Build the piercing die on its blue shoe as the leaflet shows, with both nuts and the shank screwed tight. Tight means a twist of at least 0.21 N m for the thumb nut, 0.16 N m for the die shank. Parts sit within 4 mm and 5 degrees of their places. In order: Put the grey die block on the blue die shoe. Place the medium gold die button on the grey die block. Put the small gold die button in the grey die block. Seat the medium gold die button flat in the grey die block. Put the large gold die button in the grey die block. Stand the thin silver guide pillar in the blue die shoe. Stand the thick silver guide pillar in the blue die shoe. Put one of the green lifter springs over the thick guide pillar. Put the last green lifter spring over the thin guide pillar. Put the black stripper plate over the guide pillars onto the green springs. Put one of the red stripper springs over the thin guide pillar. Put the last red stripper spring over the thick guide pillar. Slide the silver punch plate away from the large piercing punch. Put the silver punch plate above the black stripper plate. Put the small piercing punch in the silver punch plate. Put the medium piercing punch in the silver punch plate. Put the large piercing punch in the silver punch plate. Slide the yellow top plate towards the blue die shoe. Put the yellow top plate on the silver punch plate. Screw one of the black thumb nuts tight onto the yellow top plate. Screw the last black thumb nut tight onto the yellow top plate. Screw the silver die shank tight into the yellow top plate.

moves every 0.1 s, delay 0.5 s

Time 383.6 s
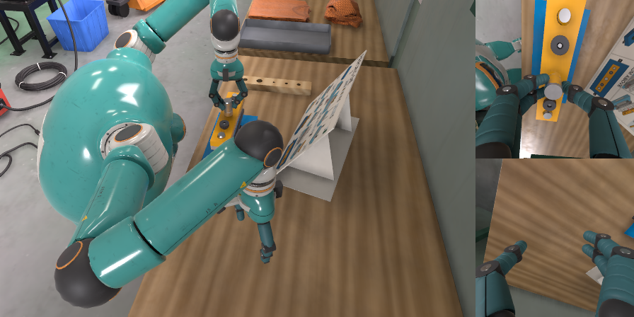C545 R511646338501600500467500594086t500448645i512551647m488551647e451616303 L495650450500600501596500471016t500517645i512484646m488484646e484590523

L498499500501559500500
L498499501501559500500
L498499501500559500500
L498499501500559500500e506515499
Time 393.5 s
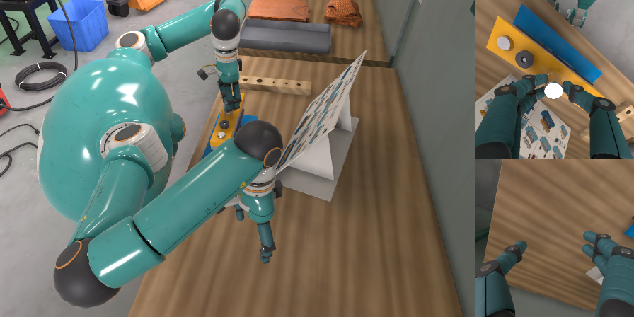C545 R511646338501600500467500594086t500448645i512551647m488551647e451616303 L495651450499600500460500592020t500520646i512482647m488483647e494611522

L499501500499444500500
L500500500499443500500
L500500499499444500500e492484502
L500500499499444500500
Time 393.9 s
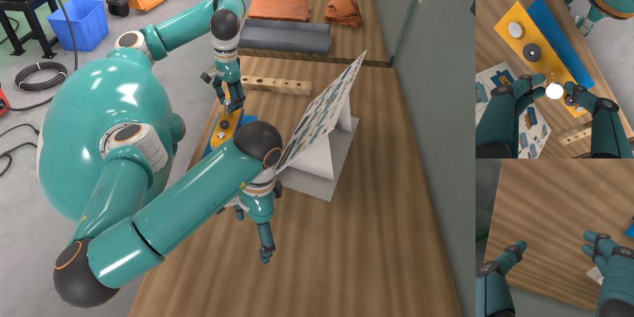C545 R511646338501600500467500594086t500448645i512551647m488551647e451616303 L495650450499600500429500571030t500524646i512477647m488477647e493609522

L500500500500444500500e491482500
L500500500500444500500
L501499499499444500500
L501500500499444500500e490483499
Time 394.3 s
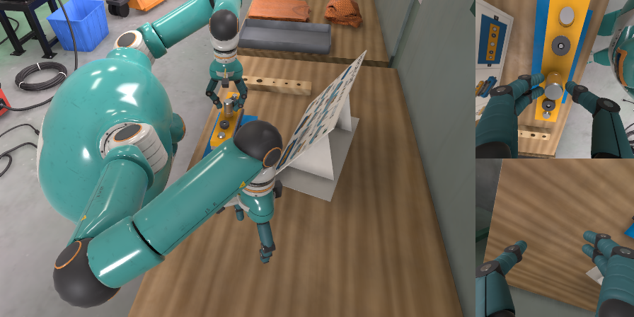C545 R511646338501600500467500594086t500448645i512551647m488551647e451616303 L495651450500600499400500495032t500525646i512476647m488476647e490603524

L501500500499443500500
L500500500499443500500
L500500500500444500500e489482496
L501499500500444500500
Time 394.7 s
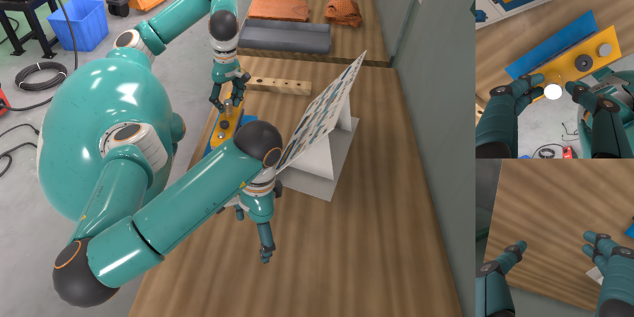C545 R511646338501600500467500594086t500448645i512551647m488551647e451616303 L495651449500600499446500416032t500525646i512476647m488476647e486594524

L501499500499444500500e487481495
L501500501499444500500
L500500501500444500500
L500500501500444500500e493490495
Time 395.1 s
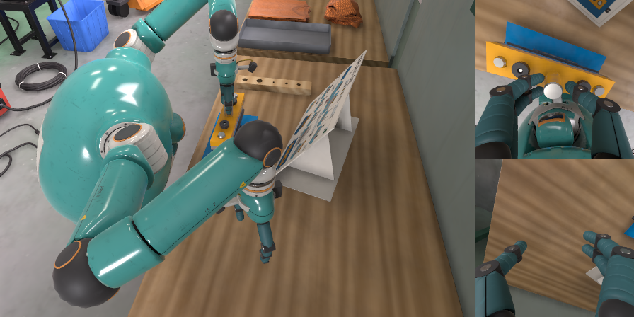C545 R511646338501600500466500594086t500448645i512551647m488551647e451616303 L495651449501600500527500404032t500525646i512476647m488476647e481586522

L500500500500444499500
L500500501500444500500e498497498
L500500500499444500500e503505502
L501500501499443500500e501502501
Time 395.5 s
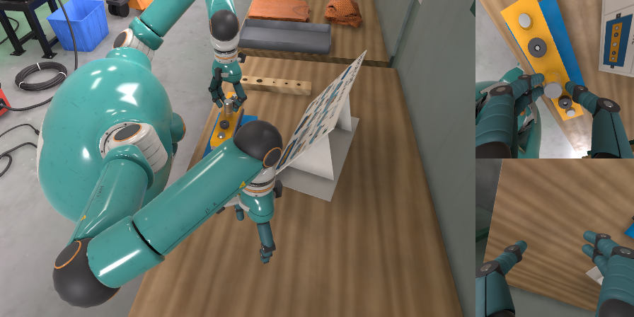C545 R511646338501600500467500594086t500448645i512551647m488551647e451616303 L495651450500600500590500456032t500525646i512476647m488476647e476579520

L500500501500443500500e499499500
L499499500500444500500
L499500500499448500500
L500499500499467499500
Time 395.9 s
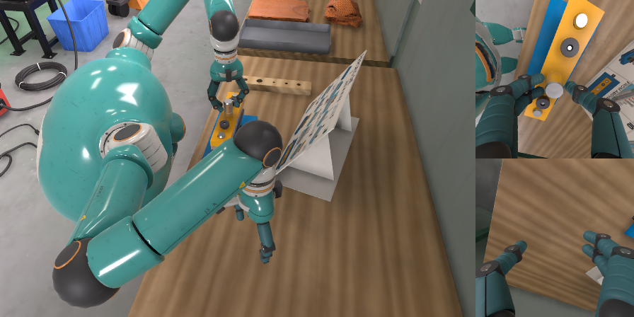C545 R511646338501600500466500594086t500448645i512551647m488551647e451616303 L495651450500600501592500538032t500525646i512476647m488476647e475577519

L500500501500488500500
hold
hold
L500501499500502500500t500495500i500504500m500504500
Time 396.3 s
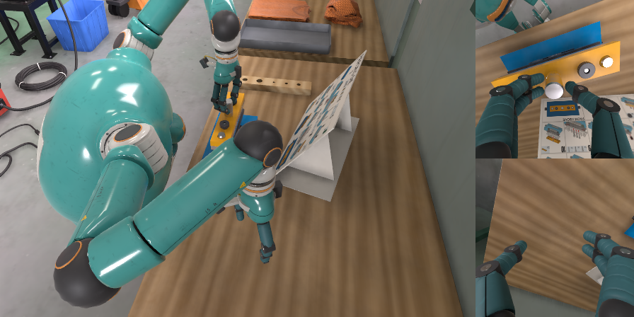C545 R511646338501600500466500594086t500448645i512551647m488551647e451616303 L495651450499600501543500590032t500525646i512476647m488476647e474576519

L500501500500505500500i500505500m500510500
L500500500499512500500t500495500i500505500m500505500
L500499500499521501500t500495500i500505500m500505500
L500500500500535501500t500499500i500505500m500504500
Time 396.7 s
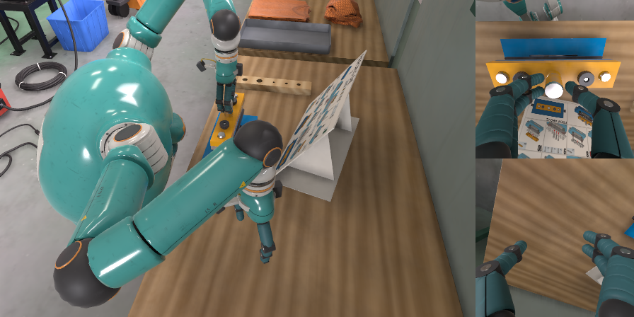C545 R511646338501600500467500594086t500448645i512551647m488551647e451616303 L495651450499600501524500597032t500525646i512476647m488476647e472574518

L501500500501548500500t500498500i500501500m500501500
L500501499501554500500t500487494i500509496m500510496
L500501499501555500500t500475488i500518492m500518492
L500500500500556500500t500473486i500521491m500520491e510514504
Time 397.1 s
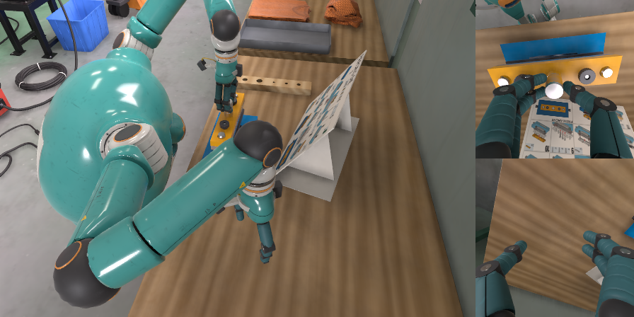C545 R511646338501600500467500594086t500448645i512551647m488551647e451616303 L495651450499600500537500593022t500521646i512481647m488482647e473575519

L500500500500556500500t500473486i500521491m500520491
L500500500501556500500t500471484i500523489m500522490
L500499500501555500500
L500499500500555500500i500524489
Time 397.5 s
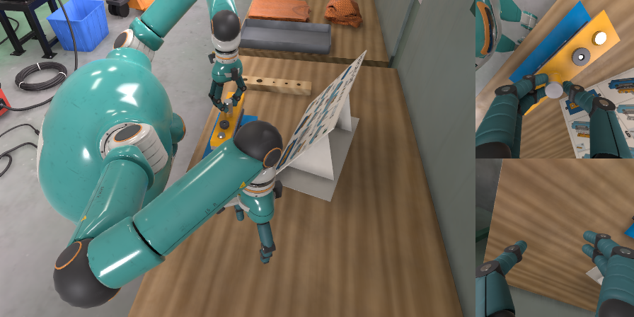C545 R511646338501600500467500594086t500448645i512551647m488551647e451616303 L495651450499600501589500546018t500519645i512483646m488484646e478581521

L500499500500556500500t500471484e508514502
L500499500500556500500
L500499500500555500500
L500499500500555500500
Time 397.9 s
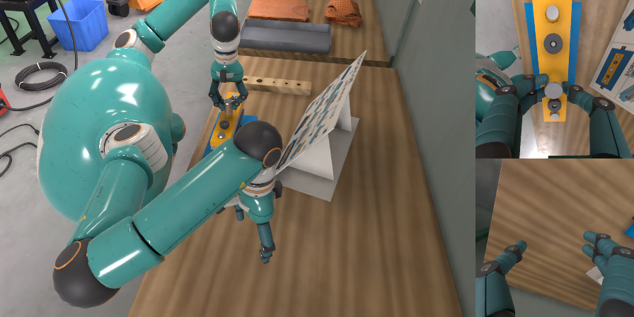C545 R511646338501600500467500594086t500448645i512551647m488551647e451616303 L495651449500600501590501456016t500517645i512483646m488485646e484590522

L500499500500556499500e507515501
L500499500500556499500
L501499500501555500500
L501499500501555500500m500523489e506513498
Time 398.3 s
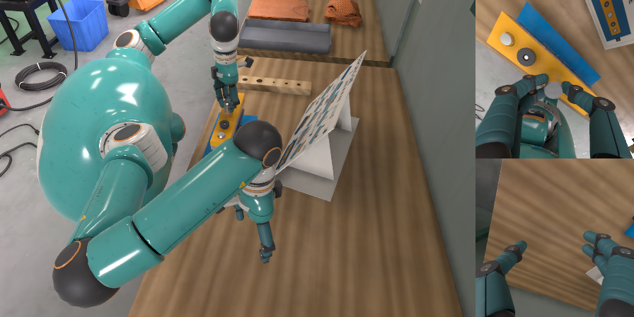C545 R511646338501600500467500594086t500448645i512551647m488551647e451616303 L495651449500600501537501407016t500517645i512483646m488485646e487595523

L501499500500556500500
L500499500500556500500e505511500
L501499500500556500500e501503500
L501499499500556500500e500500501
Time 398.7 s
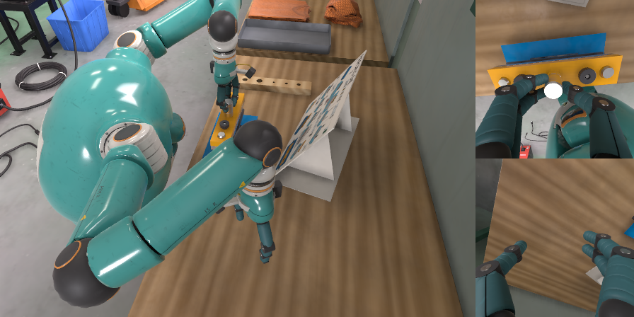C545 R511646338501600500466500594086t500448645i512551647m488551647e451616303 L495651450501600500447501415016t500517645i512483646m488485646e491604523

L501499499500555500500e499498501
L501499499500555500500
L501499499500556500500e500499500
L501499499500556500500e500499498
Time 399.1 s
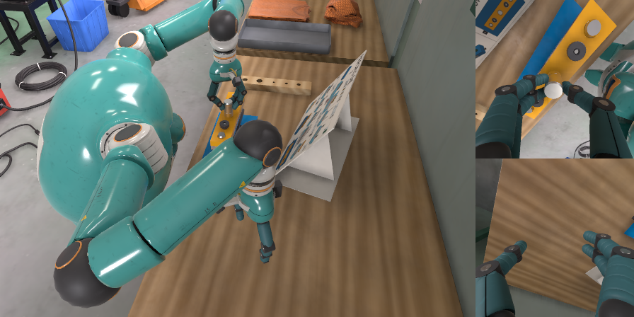C545 R511646338501600500467500594086t500448645i512551647m488551647e451616303 L495651450501600499402500482016t500517645i512483646m488485646e493608523

L500499499500552500500
L500499499500533500500
L500499499500512500500
hold
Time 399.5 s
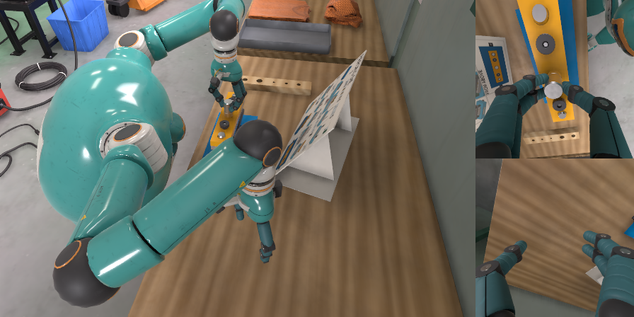C545 R511646338501600500467500594086t500448645i512551647m488551647e451616303 L495651450499600499420500560016t500517645i512483646m488485646e493609523

hold
L499498498t500477489i500519492m500517493
L499497498t500492497i500507498m500506498
L499497498501500500500t500501500i500499500m500499500
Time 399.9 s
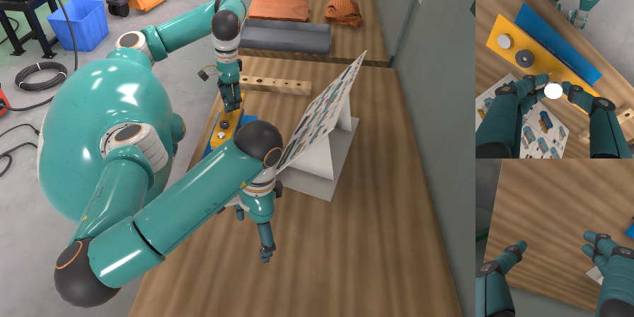C545 R511646338501600500467500594086t500448645i512551647m488551647e451616303 L495651451499600499459501591016t500517645i512483646m488485646e494612523

L499497498501499500500t500502500i500498500m500498500
L498498499500492500500t500502500i500496500m500497500
L498499499500482500500t500503500i500495500m500496500e497491500
L499501499500465500500t500504500m500493500
L500502499500450500500i500497500m500493500
L500501500500443500500t500502500i500498500m500496500e492482503
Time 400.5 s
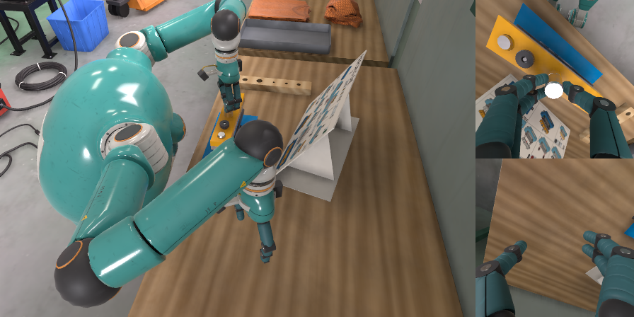C545 R511646338501600500467500594086t500448645i512551647m488551647e451616303 L495651450499600500459500591020t500520645i512482646m488484646e494611522

L500500500499441500500
L499500500499441500500
L499501500499441500500e491483502
L500500499499441500500
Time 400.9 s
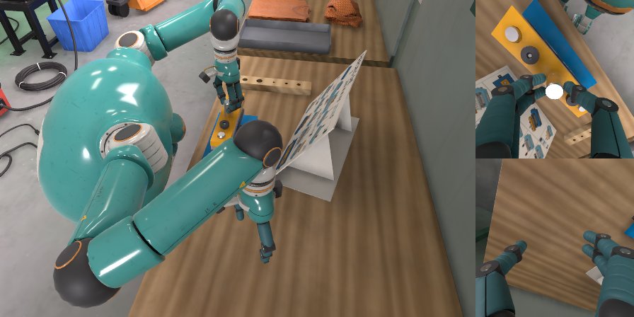C545 R511646338501600500467500594086t500448645i512551647m488551647e451616303 L495651450499600500435500576027t500523645i512478646m488480646e493608522

L500499499499441500500
L501499499500441500500e490481499
L501500500500441500500
L500500500499441500500
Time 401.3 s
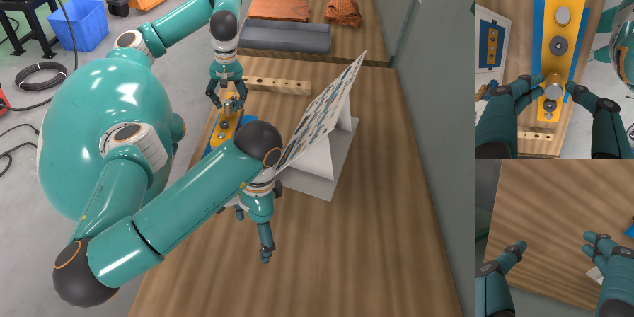C545 R511646338501600500467500594086t500448645i512551647m488551647e451616303 L494651450499600499401499488032t500525645i512476646m488476646e489599524

L500500500499442500500e488481497
L501500500500442500500
L501499500500441500500
L501500500499441499500e488482495
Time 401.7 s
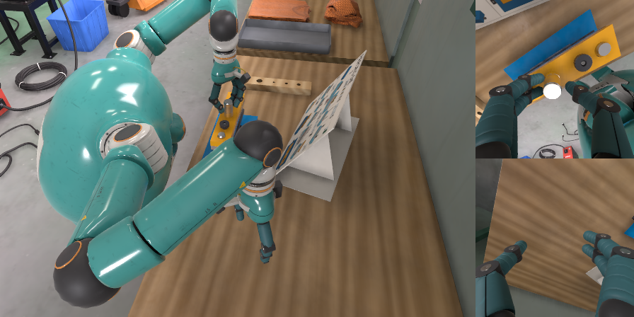C545 R511646338501600500466500594086t500448645i512551647m488551647e451616303 L495651449500600499446500416032t500525645i512476646m488476646e485592523

L501500501499441499500
L500500501500441500500e486481492
L500500501500442500500
L500499500499443500500
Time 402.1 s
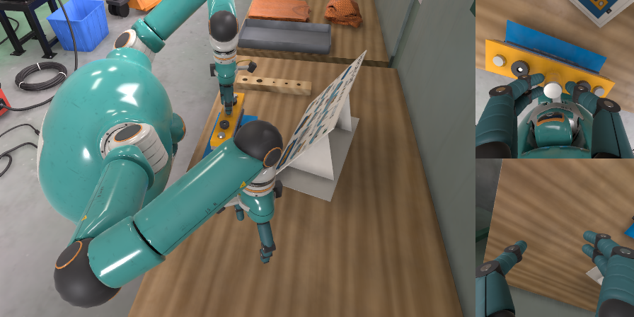C545 R511646338501600500467500594086t500448645i512551647m488551647e451616303 L495651449501600500531500405032t500525645i512476646m488476646e480584522

L500499500499446500500
L500500501500465500500
L500500500500486500500
hold
